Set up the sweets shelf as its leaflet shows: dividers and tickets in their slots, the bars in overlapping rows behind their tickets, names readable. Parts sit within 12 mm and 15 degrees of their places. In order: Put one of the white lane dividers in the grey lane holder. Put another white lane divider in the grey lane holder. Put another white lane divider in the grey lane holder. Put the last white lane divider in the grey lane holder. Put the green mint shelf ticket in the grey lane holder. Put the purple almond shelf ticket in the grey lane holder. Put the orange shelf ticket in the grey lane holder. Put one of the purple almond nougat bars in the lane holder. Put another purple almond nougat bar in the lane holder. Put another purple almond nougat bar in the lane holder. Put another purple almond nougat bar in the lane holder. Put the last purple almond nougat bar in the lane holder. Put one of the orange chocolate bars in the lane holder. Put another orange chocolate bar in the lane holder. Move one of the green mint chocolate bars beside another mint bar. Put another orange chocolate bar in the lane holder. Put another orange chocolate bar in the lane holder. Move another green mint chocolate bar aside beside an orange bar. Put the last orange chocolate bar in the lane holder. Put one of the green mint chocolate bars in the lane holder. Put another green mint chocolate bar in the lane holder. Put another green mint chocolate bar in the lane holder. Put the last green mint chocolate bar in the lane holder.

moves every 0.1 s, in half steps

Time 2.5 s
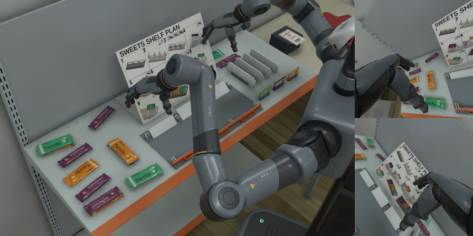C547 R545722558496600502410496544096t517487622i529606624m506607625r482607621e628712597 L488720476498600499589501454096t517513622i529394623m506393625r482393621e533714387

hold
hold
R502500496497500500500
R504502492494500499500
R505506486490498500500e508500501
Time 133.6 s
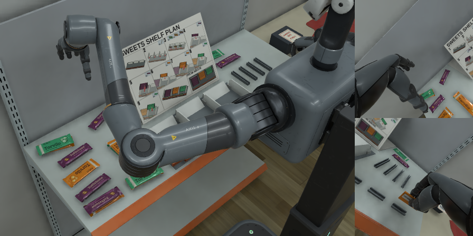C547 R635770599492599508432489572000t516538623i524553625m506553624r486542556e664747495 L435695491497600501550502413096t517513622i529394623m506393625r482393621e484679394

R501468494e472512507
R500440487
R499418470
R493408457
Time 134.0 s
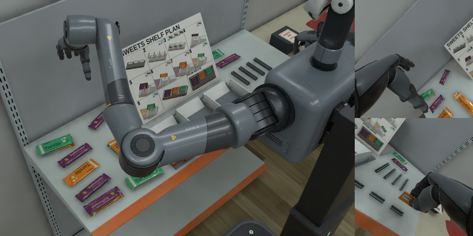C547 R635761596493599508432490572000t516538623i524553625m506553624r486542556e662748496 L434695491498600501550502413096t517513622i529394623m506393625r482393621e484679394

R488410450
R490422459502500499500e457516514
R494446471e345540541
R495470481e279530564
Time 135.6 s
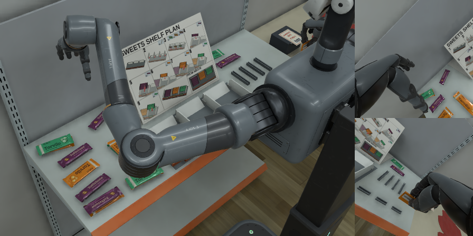C547 R636740587494600507436491576000t516538623i524553625m506553624r486542556e633753509 L434695490498600501550502413096t517513622i529394623m506393625r482393621e484679394

R546486535497518500500e615490505
R543484534497518500500e627478500
R539484533499518498500e629464493
R531484529499516498500e626452488
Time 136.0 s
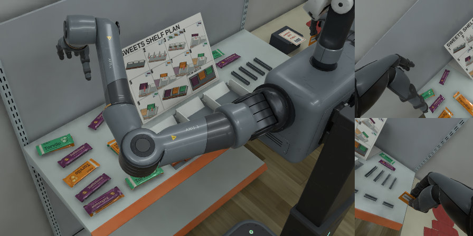C547 R647736595497600505447494585000t516538623i524553625m506553624r486542556e660748509 L435695491498600501550502413096t517513622i529394623m506393625r482393621e484679395

R520490522500512500500e615446484
R511496517500510500500e597444483
R504498512498508501500e574450486
R502500506500506500500e548462489
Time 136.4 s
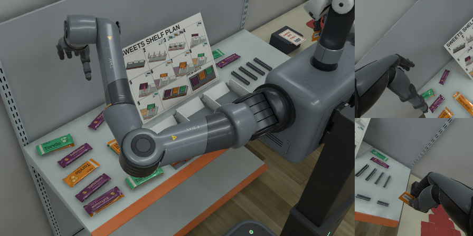C547 R650735599498600504454496589000t516538623i524553625m506553624r486542556e681736507 L435695491498600501550502413096t517513622i529394623m506393625r482393621e484679395

R501500502500504500500e525480493
R500500500e509492495
hold
hold
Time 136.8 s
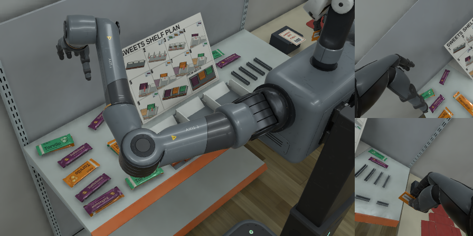C547 R650735599498600503456496590000t516538623i524553625m506553624r486542556e685733506 L435695491498600501550502413096t517513622i529394623m506393625r482393621e484679394

R469506494502498499500
R437510486502496499500
R406516479503494500500
R385522472503494500500
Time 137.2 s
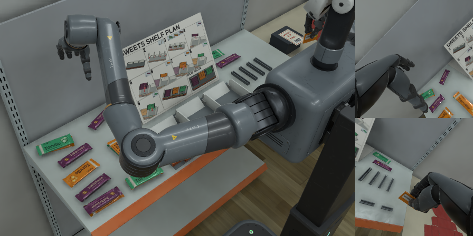C547 R638737597498600505453495588000t516538623i524553625m506553624r486542556e683735506 L435695491497600501550502413096t517513622i529394623m506393625r482393621e484679394

R377526469502494499500
R377526469503492497500
R376528464503492497500
R377528456503492500500
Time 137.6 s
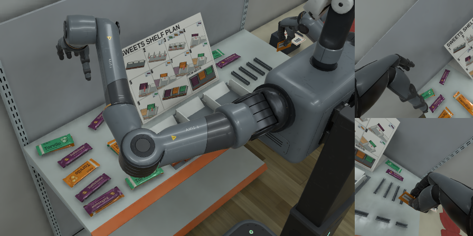C547 R614742591500600506449495586000t516538623i524553625m506553624r486542556e678737512 L434695491497600501550502413096t517513622i529394623m506393625r482393621e484679394

R383526445503492500500
R391526436502492499500
R399530430502492499500
R405538425502490499500
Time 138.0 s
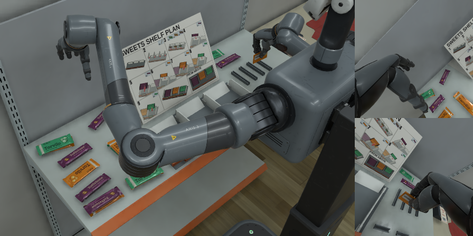C547 R587749577501600508444494583000t516538623i524553625m506553624r486542556e670741518 L434695491497600501550502413096t517513622i529394623m506393625r482393621e484679394

R410542418500490500500
R415542412500492500500
R428542399502492499500
R442544387502492499500
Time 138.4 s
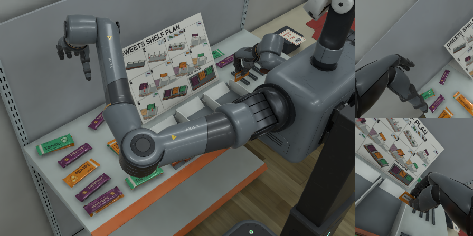C547 R570757560501600510440493579000t516538623i524553625m506553624r486542556e662745517 L435695491497600501550502413096t517513622i529394623m506393625r482393621e484679394

R451546383500494500500
R457550383500494500500
R461548385502492499500e479514471
R465546387e476514473
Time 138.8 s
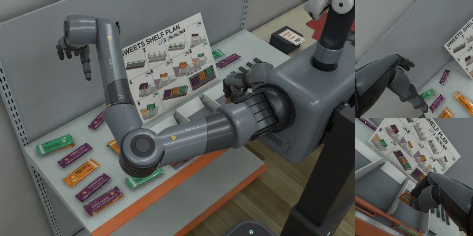C547 R560767535502599511436493576000t516538623i524553625m506553624r486542556e656749510 L435695490498600501550502413096t517513622i529394623m506393625r482393621e484679394

R466542394500494500500
R467540406499494498500
R474536433500494497500
R483532463502494499500
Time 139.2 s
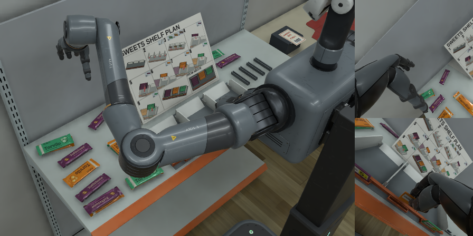C547 R552777512503599513432493573000t516538623i524553625m506553624r486542556e650751504 L434695490498600501550502413096t517513622i529394623m506393625r482393621e484679395

R491520486
hold
hold
hold
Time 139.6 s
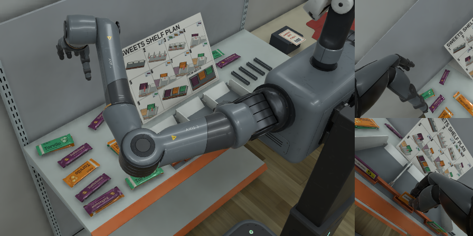C547 R551780511503599513431492572000t516538623i524553625m506553624r486542556e650752504 L435695491498600501550502413096t517513622i529394623m506393625r482393621e484679395

hold
R500504497501500502500
R500510497505502503500
R500512497505504503500
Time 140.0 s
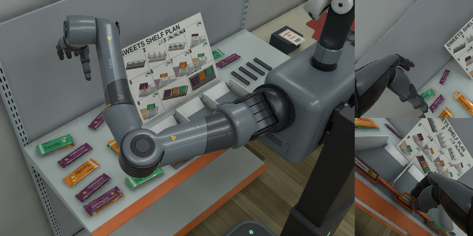C547 R551780510502599515432490572000t516538623i524553625m506553624r486542556e650751504 L434695491498600501550502413096t517513622i529394623m506393625r482393621e484679394

R499510498
R499508498
R499508498
R499506498500500503500
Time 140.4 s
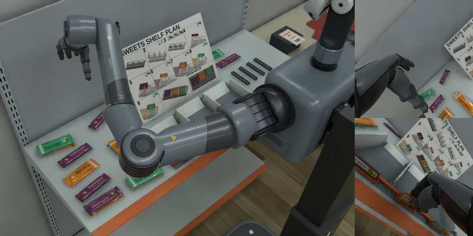C547 R550782510501599516433489573000t516538623i524553625m506553624r486542556e650751503 L435695491498600501550502413096t517513622i529394623m506393625r482393621e484679394

R500508500497500505500
R501512502494500505500
R503514503492500506500
R500500500500500500500
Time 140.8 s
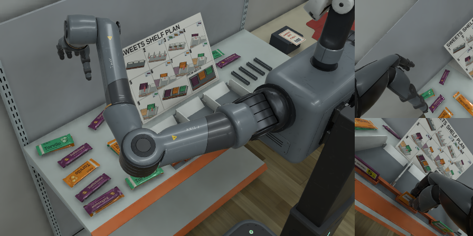C547 R550783511496599512433488574000t516538623i524552624m506554625r486542556e653751504 L435695491497600501550502413096t517513622i529394623m506393625r482393621e484679395

R499498496
hold
hold
R500502500
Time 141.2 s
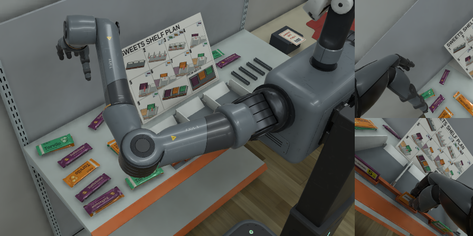C547 R550783510498599514433488573000t516538623i524553624m506554625r486542556e652751503 L434695491498600501550502413096t517513622i529394623m506393625r482393621e484679395

hold
hold
R497492500
R497482500t506525490
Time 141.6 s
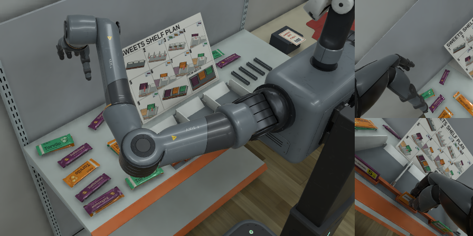C547 R550783510498599514433489573000t516538623i524553625m506553625r486542556e652751503 L435695491498600501550502413096t517513622i529394623m506393625r482393621e484679394

hold
R501494502
hold
hold
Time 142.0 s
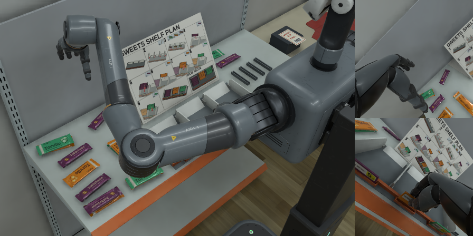C547 R550781510498599514433488573000t517539623i524553625m506553625r486542556e651751503 L435695491498600501550502413096t517513622i529394623m506393625r482393621e484679394

hold
R502502499503500497500
R503504497506500495500
R503508497506500495500
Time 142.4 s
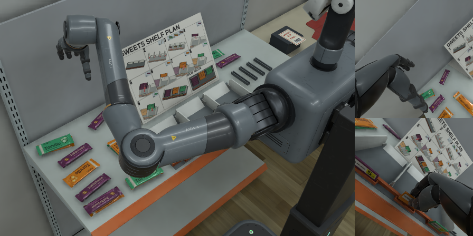C547 R551781510500599516433488573000t517539623i524553625m506553625r486542556e651751503 L435695491498600501550502413096t517513622i529394623m506393625r482393621e484679394

R500510497
R499510498
R496506498500500503500
R499508498498500504500
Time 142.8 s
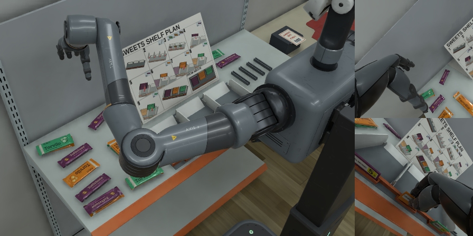C547 R550783510500598517433487573000t517539623i524553625m506554625r486542556e651752503 L435695491497600501550502413096t517513622i529394623m506393625r482393621e484679395

R502512499495500504500
R499500498500500500500
hold
R497500500
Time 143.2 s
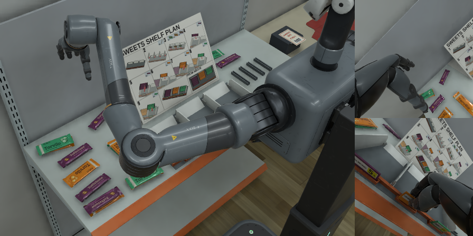C547 R550783510499599517433487573000t517539623i524553625m506554625r486542556e651751503 L435695491498600501550502413096t517513622i529394623m506393625r482393621e484679395

hold
hold
hold
R499492498
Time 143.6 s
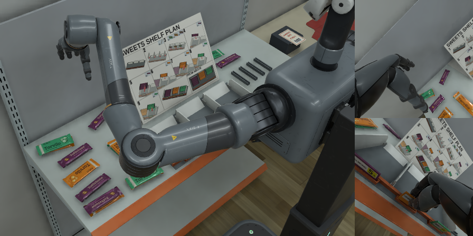C547 R550783510499599517433487573000t517539623i524553625m506554625r486542556e651751503 L435695491497600501550502413096t517513622i529394623m506393625r482393621e484679395

R499484498
R499486498
R500494500
hold
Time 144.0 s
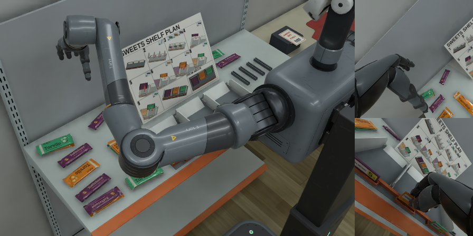C547 R550780510499599517433487573000t517539623i524553625m506554625r486542556e650752502 L434695490498600501550502413096t517513622i529394623m506393625r482393621e484679394

hold
hold
R503504503503502497500
R504508505503502495500
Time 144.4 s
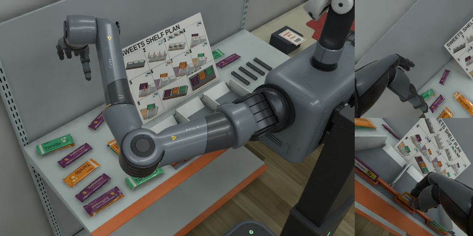C547 R550781510501598518433487573000t517539623i524553625m506554625r486542556e650752502 L435695491498600501550502413096t517513622i529394623m506393625r482393621e484679394

R503510503
R501512502502500499500
R500510500
R499506498
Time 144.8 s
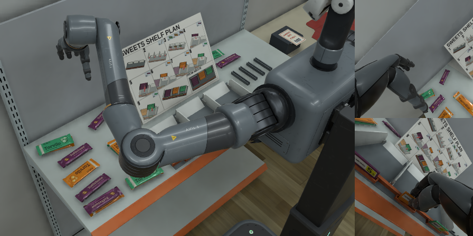C547 R551783510502598519433487573000t517539623i524553625m506554625r486542556e650752502 L435695491498600501550502413096t517513622i529394623m506393625r482393621e484679394

R499506498497500503500
R500508500494500505500
R503510500493500508500
R504512502492500509500
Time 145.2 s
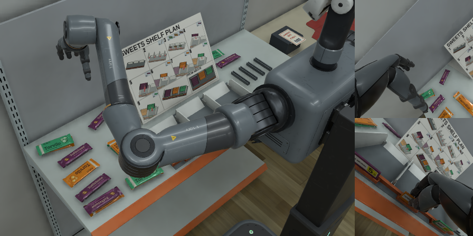C547 R551785510498599515434487574000t517539623i524553625m506554625r486542556e652751502 L434695491498600501550502413096t517513622i529394623m506393625r482393621e484679395

R505512503492500509500
R504506502495500507500
Rt504524489
hold
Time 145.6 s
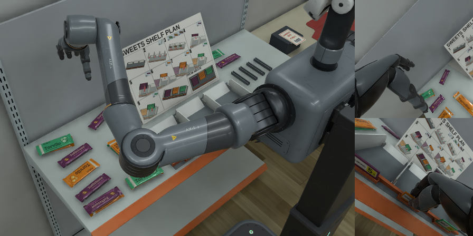C547 R551786510494599512434487574000t517539623i524553625m506554625r486542556e655750503 L435695491498600501550502413096t517513622i529394623m506393625r482393621e484679395

R500502500
Rt503520492i499488495m500491496
Rt501508498i500495499m500497499
R500500500t500499500i500501500m500501500
Rt500499500m500501500
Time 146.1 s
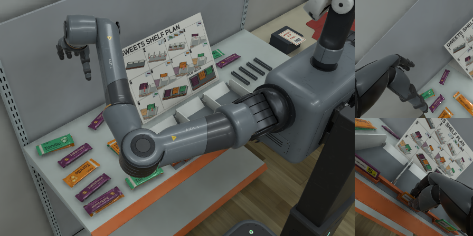C547 R551786510494599512434487574000t516537624i524554625m506554625r486542556e655750503 L435695491498600501550502413096t517513622i529394623m506393625r482393621e484679394

R500500500t500499500i500502500m500502500
Rt500498500i500502500m500502500
Rt500495500i501507500m500506500r500500501
Rt501491500i501511500m500509500r500499505
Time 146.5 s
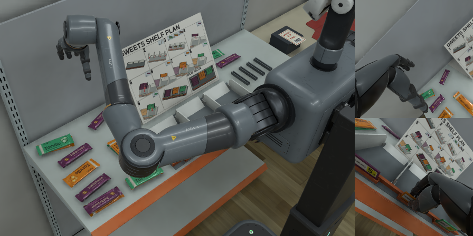C547 R551786510494599512434487574006t516535624i524557625m506558625r486542556e655750503 L435695491498600501550502413096t517513622i529394623m506393625r482393621e484679394

Rt501493500i501508500r500498507
Rt500496500r500498507
Rr500499505
R501486502t500497500i500503500m500503500r500500503
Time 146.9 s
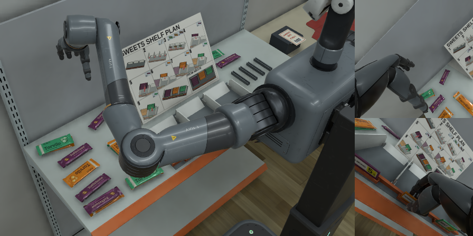C547 R551786510494599512434487574021t517528624i525565625m506565625r487540565e655750503 L435695491498600501550502413096t517513622i529394623m506393625r482393621e484679394

R501460502t500492500i501508500m500509500r500500502e495500504
R502440509t500488500i501513500m500513500e491502505
R500436523t500490500e488504507
R502442550e491502518
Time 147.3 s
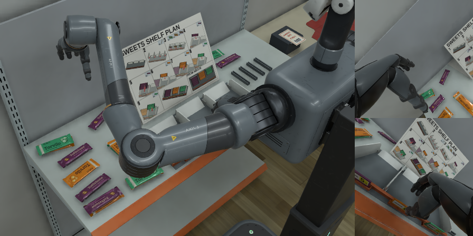C547 R551775513494599512434487574043t517518624i526577625m506577625r487540566e654751504 L435695490498600501550502413096t517513622i529394623m506393625r482393621e484679394

R505456589497500500500e499496534
R509466619e505490545
R511468630497500500500e505488550
R512470632499502498500e500486551
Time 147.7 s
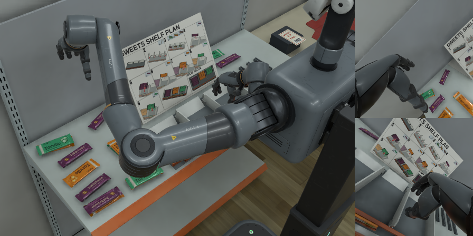C547 R553766539495599510434489575047t517515624i526579625m506579625r487540566e654749513 L435695491498600501550502413096t517513622i529394623m506393625r482393621e484679394

R513472634499502498500e499486552
R512476632
R509484632499500498500
R512494632499500498500
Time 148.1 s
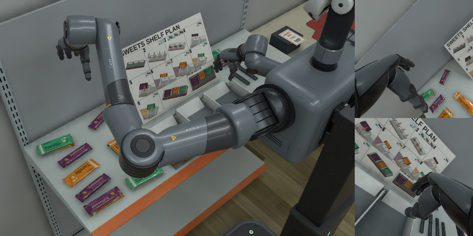C547 R555762568496600508434492575047t517515624i526579625m506579625r487540566e653746524 L435695490498600501550502413096t517513622i529394623m506393625r482393621e484679394

R516502631497502500500
R521512627
R528520624500502500500
R533528623499502498500
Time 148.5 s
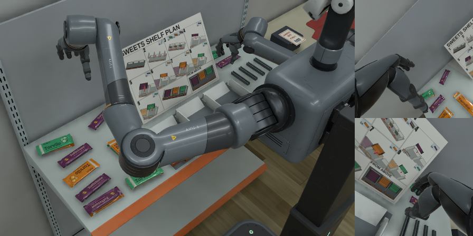C547 R560765596497600506435494576047t517515624i526579625m506579625r487540566e652741534 L435695491498600501550502413096t517513622i529394623m506393625r482393621e484679394

R530536625
R526544621497500500500
R527552607
R523556579
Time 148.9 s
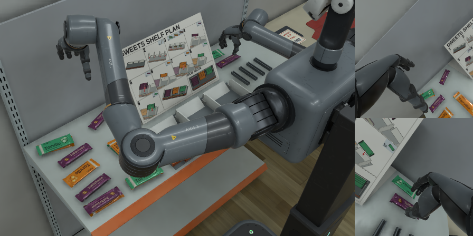C547 R566774620497600503435496576047t517515624i526579625m506579625r487540566e649736542 L434695491497600501550502413096t517513622i529394623m506393625r482393621e484679394

R513554541500502500500
R504542512
R502524499502500499500
hold
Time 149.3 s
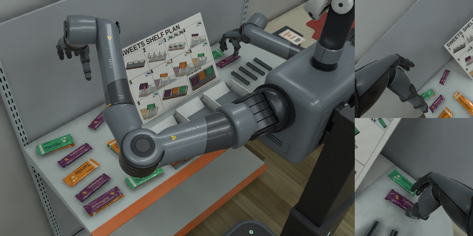C547 R567781624497600503435496576047t517515624i526579625m506579625r487540566e647736543 L435695491498600501550502413096t517513622i529394623m506393625r482393621e484679394

hold
hold
hold
R500526500500498500500
R499548498
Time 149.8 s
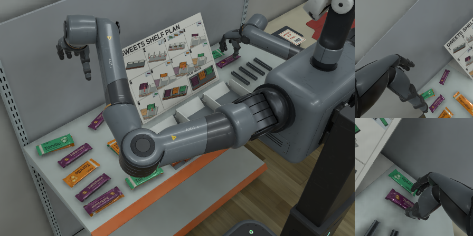C547 R567783624497600503435496576047t517515624i526579625m506579625r487540566e646737543 L435695491498600501550502413096t517513622i529394623m506393625r482393621e484679395

R500550500
R500538503
R501520502
R500506500
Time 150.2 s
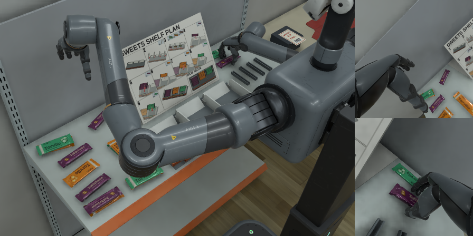C547 R567792624497600503435496576047t517515624i526579625m506578625r487540566e645738542 L435695491498600501550502413096t517513622i529394623m506393625r482393621e484679394

hold
hold
hold
Ri500499499m500500499
R500500500t500507500i499494500m500494500
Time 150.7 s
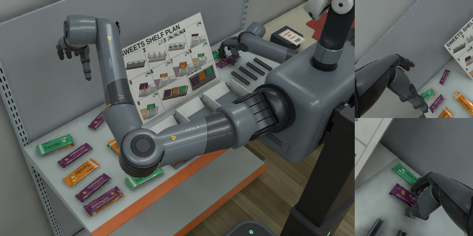C547 R567792624497600503435496576046t517515624i526578625m506578624r487540566e645738542 L435695491498600501550502413096t517513622i529394623m506393625r482393621e484679394

R502498499m500495500
Rt500506500m500495500
Rt500504500i499494500m500495500
Rt500504500i499494500m500495500
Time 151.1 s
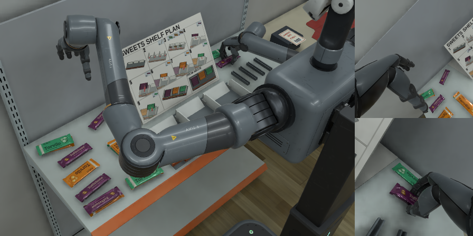C547 R567791624497600503435496576033t517522624i526571625m506571625r487540566e645738542 L435695491498600501550502413096t517513622i529394623m506393625r482393621e484679395

Rt500504500i499494500m500495500
Rt500503499i500497499m500499499
Rt501509498i500495499m500497499r500500499
Rt501515496i499493498m500495498r500500497
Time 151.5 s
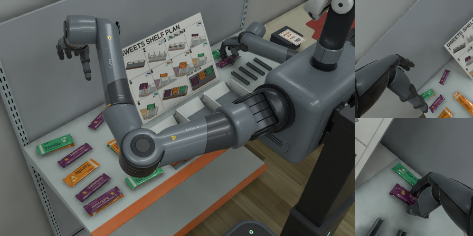C547 R567791624497600503435496576030t517523624i526569625m506570625r487540566e645738542 L435695491498600501550502413096t517513622i529394623m506393625r482393621e484679395

Rt502517496i499492498m500493498
R500498500i499490497m500492497r500500497
Rr500500497
Ri499491498r500500497
